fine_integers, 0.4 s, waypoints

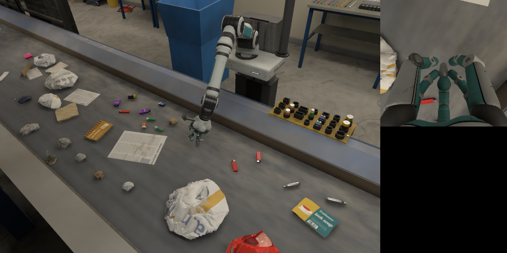R 705 105 149, 18 -25 -95, -93 28 -25, 31, tips 0 -31 147, 29 -9 147, 11 14 148, 13 -17 93, -17 -6 148. Base. Camera 1488 843 1189, -53 -53 -66, -65 76 -8
70465,10531,14897,18255,-25093,4868,3050,0,-3097,14700,2917,-939,14667,1083,1412,14819,1276,-1666,9324,-1708,-600,14832,0,0,0

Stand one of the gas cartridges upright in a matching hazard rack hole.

65318,17576,16971,14268,-27569,2981,2836,0,-3095,14702,2911,-935,14671,846,1191,14697,1257,-1693,9367,-1381,-392,14659,-4,3,1
